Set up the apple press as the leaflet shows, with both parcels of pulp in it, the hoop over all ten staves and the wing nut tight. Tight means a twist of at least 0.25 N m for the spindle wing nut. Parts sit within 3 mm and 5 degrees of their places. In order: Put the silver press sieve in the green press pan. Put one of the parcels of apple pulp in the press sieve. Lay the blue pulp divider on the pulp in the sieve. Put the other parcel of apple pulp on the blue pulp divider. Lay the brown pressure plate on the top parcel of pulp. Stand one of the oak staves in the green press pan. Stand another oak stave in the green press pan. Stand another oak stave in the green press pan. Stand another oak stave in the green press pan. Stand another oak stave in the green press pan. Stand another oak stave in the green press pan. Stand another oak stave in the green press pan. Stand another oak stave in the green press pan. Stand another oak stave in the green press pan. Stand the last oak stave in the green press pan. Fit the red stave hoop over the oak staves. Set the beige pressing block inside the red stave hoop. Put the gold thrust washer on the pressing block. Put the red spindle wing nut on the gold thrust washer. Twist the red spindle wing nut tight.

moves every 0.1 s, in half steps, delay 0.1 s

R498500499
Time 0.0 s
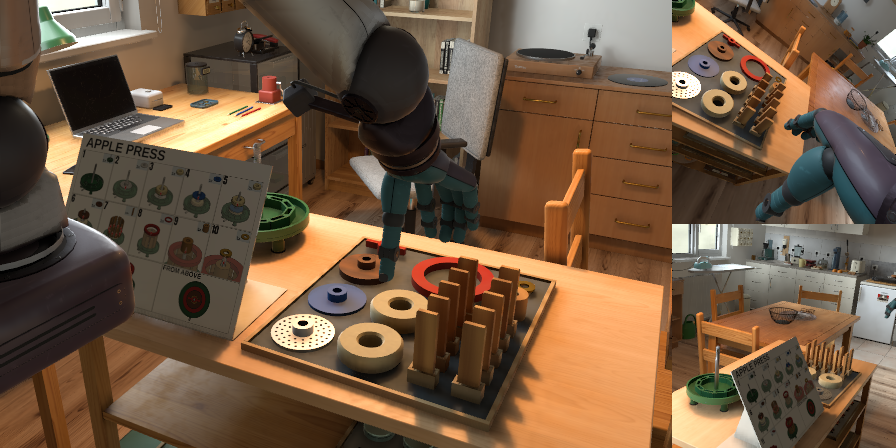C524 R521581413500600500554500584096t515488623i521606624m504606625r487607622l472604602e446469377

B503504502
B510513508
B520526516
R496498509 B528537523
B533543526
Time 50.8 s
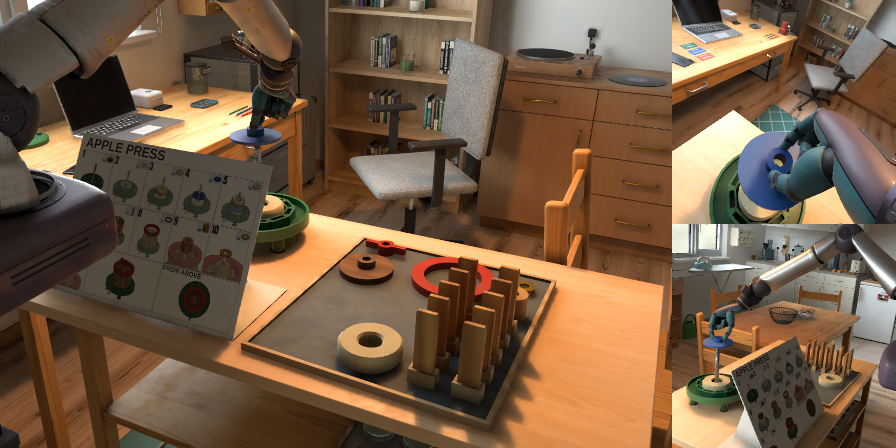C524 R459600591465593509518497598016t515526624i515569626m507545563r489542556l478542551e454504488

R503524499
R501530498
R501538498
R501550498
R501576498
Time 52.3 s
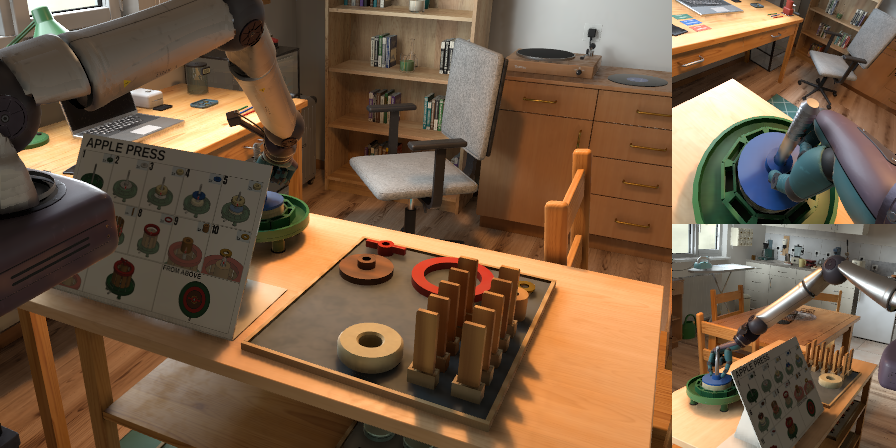C524 R459636591465593508518498598016t515526624i515569626m507545563r489542556l478542551e463531494

hold
Rt502513497i502485496r500501500
Rt501505499i501495499
Rt500499500i500501500r500499500
Rt500497500i500503500r500499500
Rt500495500i500505500
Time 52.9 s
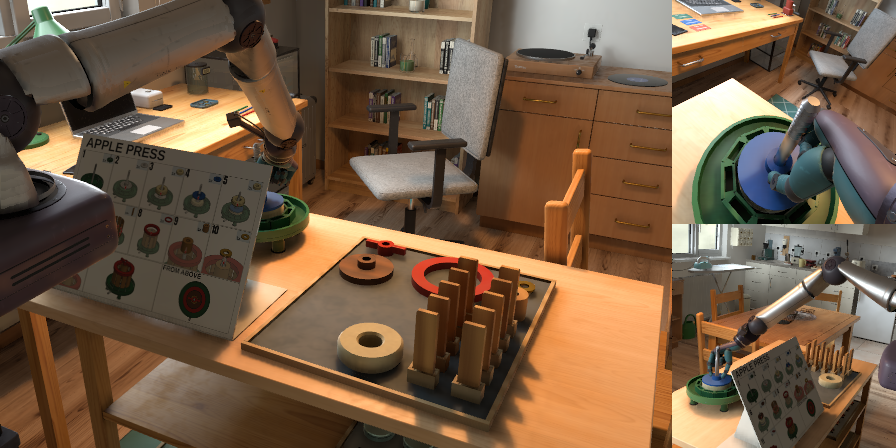C524 R459636591465593508518498598018t515524624i515570626m507545563r490542556l478542551e463532494

Rt500491500i500508500m500499505r500499504l500498504
Rt500493500i500506500m500499506l500499503
Rt500496500i500503500m500500506r500499507l501498506
Rm500500506l501499503
Rm500499505r500500504l500500502
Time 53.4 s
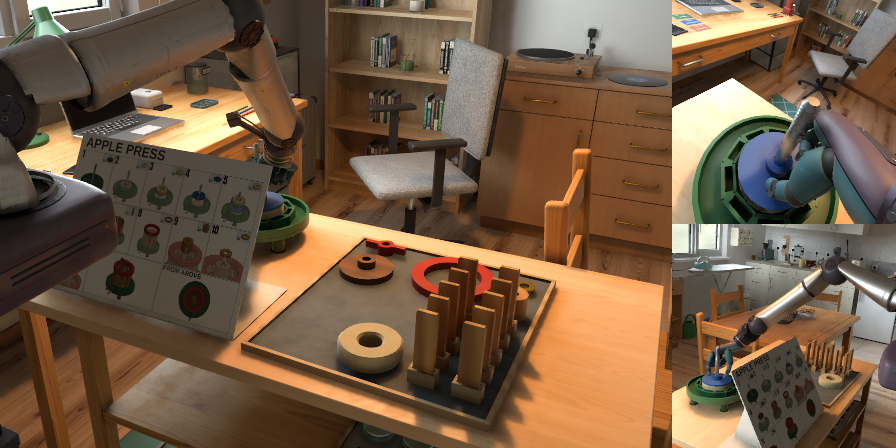C524 R459636591465593508518498598030t515516624i515578626m507544569r490540562l478540555e463532494

R502496496m500499504l500500502
R509480493r500500502
R519462484
R540452460501506498500l501500502
R560452432500510496500
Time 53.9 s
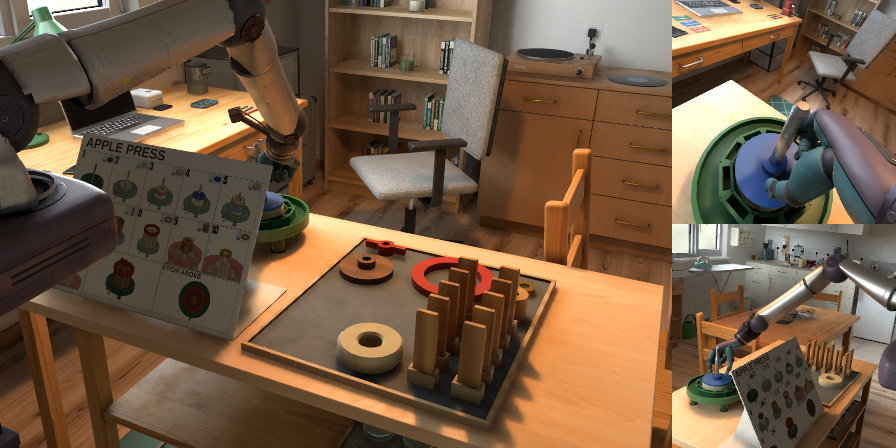C524 R461634591465593508518498598030t515516624i515578626m507543574r490540565l478539558e463530493

R575460406500516496500
R581470391498518495500
R584478385498520495500
R583482383498520495500
R580486379498518495500
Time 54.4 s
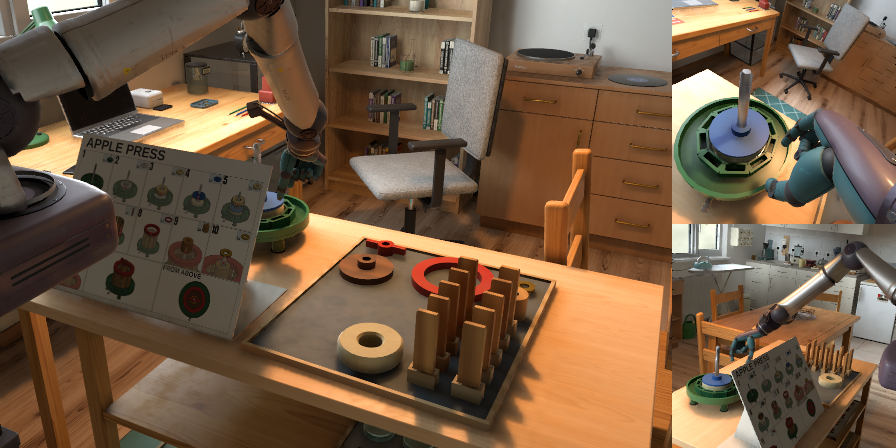C524 R475626573469594511528498596030t515516624i515578626m507543574r490540566l479539560e471518478

R575490375498518495500
R569496373498518495500
R564502371498518495500
R558508368498516495500
R555514367497516497500
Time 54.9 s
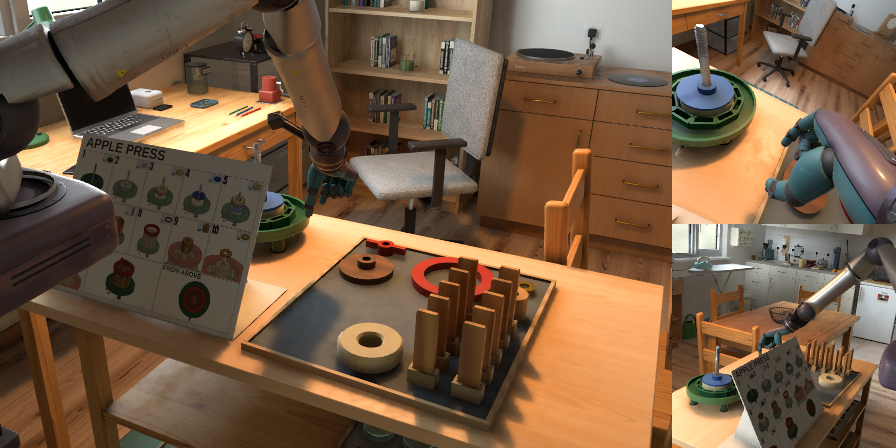C524 R493625545475596514542497591030t515516624i515578626m507543574r490540566l479539560e479513456

R550520367497516497500
R545524365497516497500
R540528365497516497500
R538528364497514497500
R536530364497514497500
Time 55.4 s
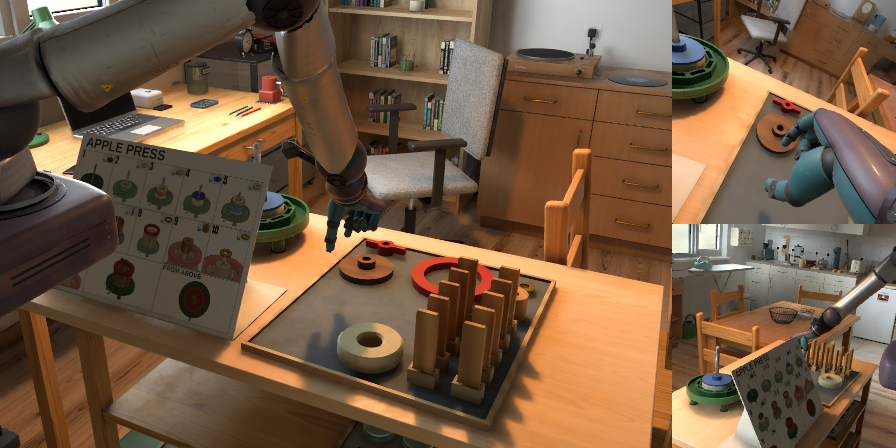C524 R503629520479597515551498586030t515516624i515578626m507543574r490540566l479539560e484515431

R535532363497514497500
R534532365497514497500
R533534367497514497500
R532536375497514497500
R528538388497512497500
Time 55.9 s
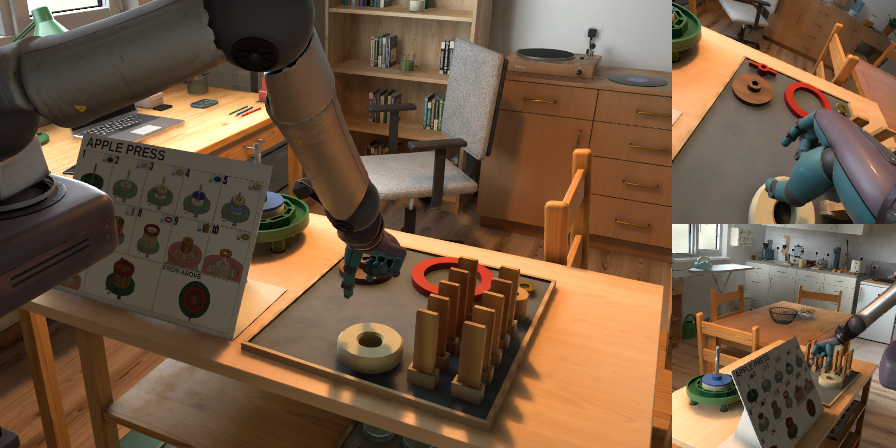C524 R512637490483597516560498580030t515516624i515578626m507543574r490540566l479539560e482520408

R519536421
R508532454499504497500
R501522481
hold
hold
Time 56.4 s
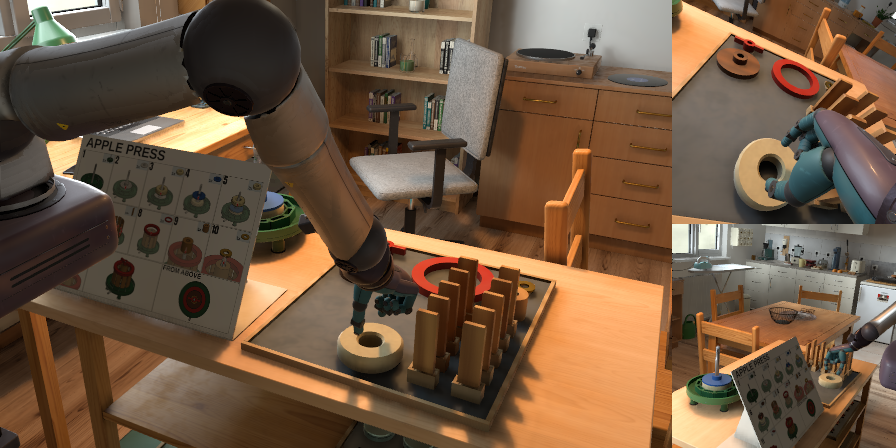C524 R515643477485598516564497577030t515516624i515578626m507543574r490540566l479539560e480527396

hold
hold
hold
R497498501
R497498503
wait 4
Rt500494501i500508499m499501505r500500501
Rt499477499i501526495m498511523r500499512l500499506
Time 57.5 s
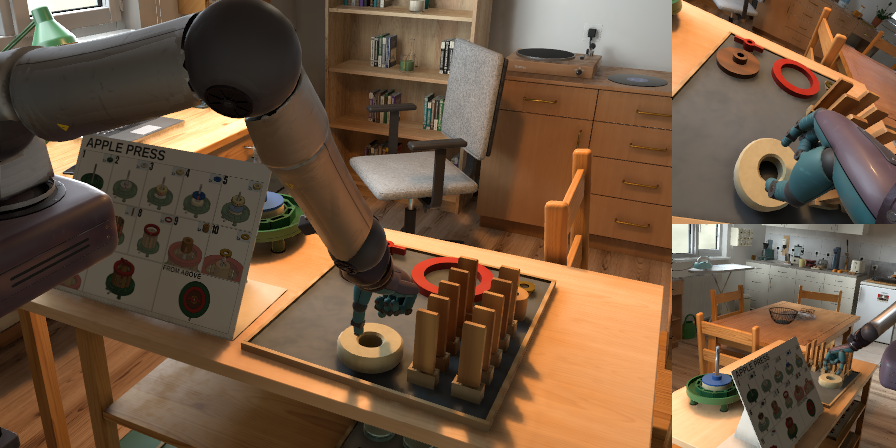C524 R515644477486598515564497577030t515516624i515578626m507543574r490540566l479539560e480527396

Rt499462492i504537490m497546540r497523541l499506529
Rt500460485i506541483m498577530r496566546l494538544
Rt500470484m499575509r497583527l491579523
Rt500484488i502515490m501546493r500564501l491575498
Rt501493493i501506496r502529491l495545483
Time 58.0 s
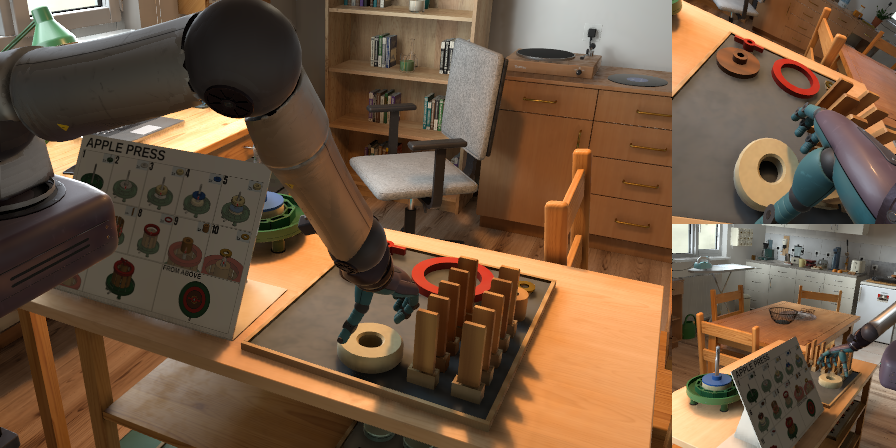C524 R515644477485598515564497577096t515470613i520624611m503613615r486596617l474576606e480527396

Rt501497497r501514492l500514488
R497502501t501503503i500495505m500495505r500498504l503497504
R497518501t500512509i500488510m500489510r500491508l503494507
R497536501t500512509m500489509r500488509l502492508
R497548501t500511508i500488509m500488509r500494504
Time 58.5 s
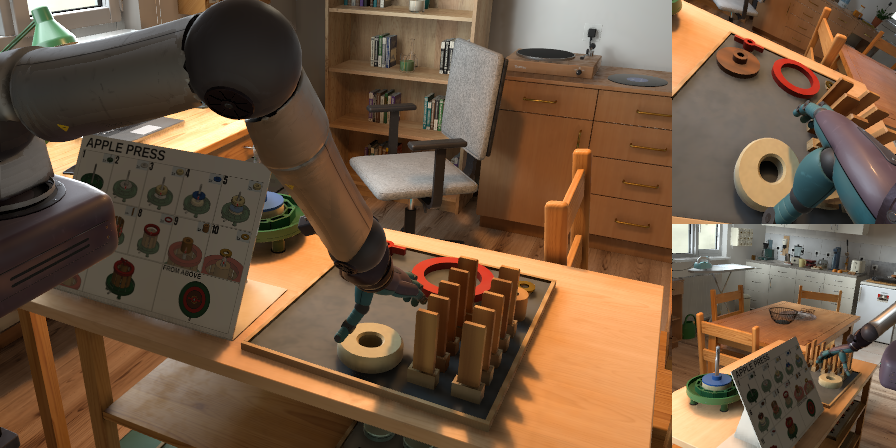C524 R515644477486598515564497577096t515468610i521625611m504625613r487623612l471617593e480528396

R497550501t500506504i500495504m500495504r500495503l500497503
R497542501t500504502i500495503m500496503r500497502
R498532499t500501501i500498501m500499500
R498518499t500499499i500494502m500496501
Rt500494497i500499500m500499500
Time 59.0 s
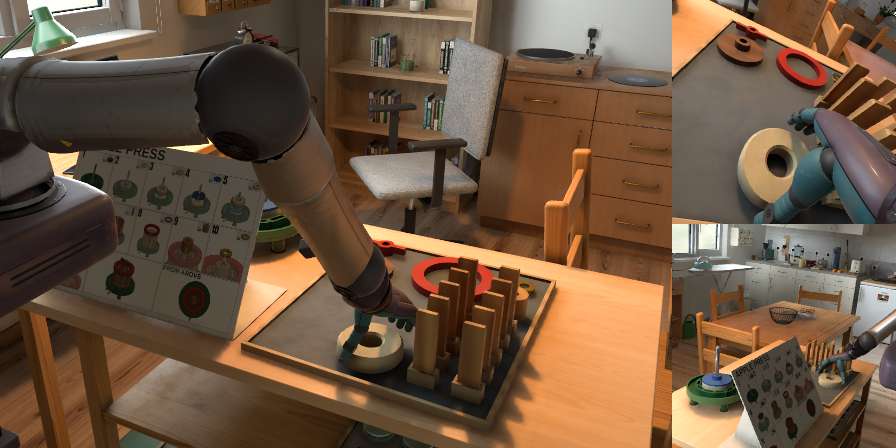C524 R515653477485598515564498577096t515480618i521614619m504615621r488614617l472611597e482537395

R498502499t500501500
Rt500511504i500496502m500498501
Rt500503502i500498502m500496503r500496503l500496503
Rt500502502
Rt500501502i500498502m500496503r500495503l500495503
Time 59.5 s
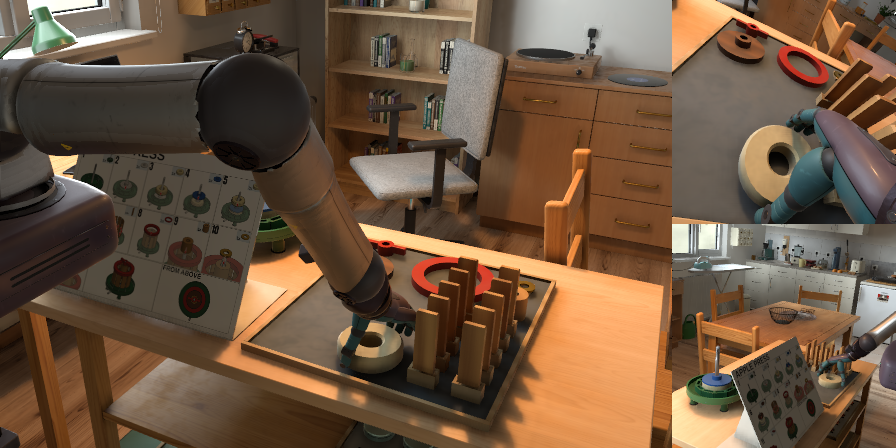C524 R515655477486598515564497577096t515484620i521609622m504611622r488613618l472610598e482539395

Rt500505503i500495503m500495502r500494502l500493504
Rt500508503i500494503m500494501r500494501l500495503
Rt500507502i500494502m500494500r500495501l500498501
Rt500502501m500495500r500494500
Rt500509502m500498500l500498502
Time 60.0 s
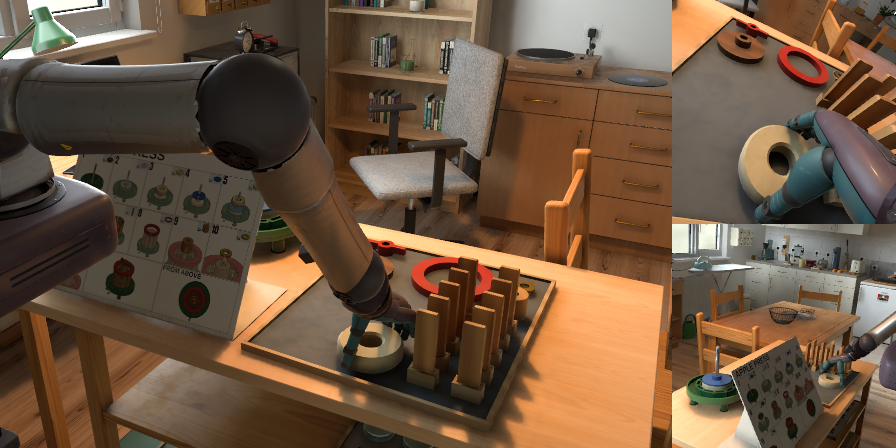C524 R515655477486598515564497577096t515487623i521605625m504604625r488604621l472602603e482539395

Rt500524505i500491503m500496501
Rt501538505i499484504m500492501
Rt501538504i499483504m500491501
Rt501539503i499478504m501486500r500497500l500497502
Rt501538503m501485500
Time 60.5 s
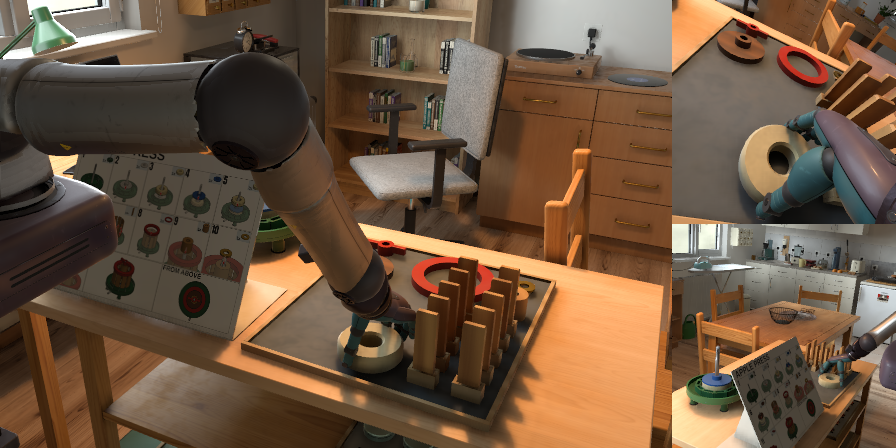C524 R515655477485598515564497577096t515490624i521604625m504604625r488600621l472600605e482538395

Rr500497500
hold
hold
R499492502r500494501
R499480502
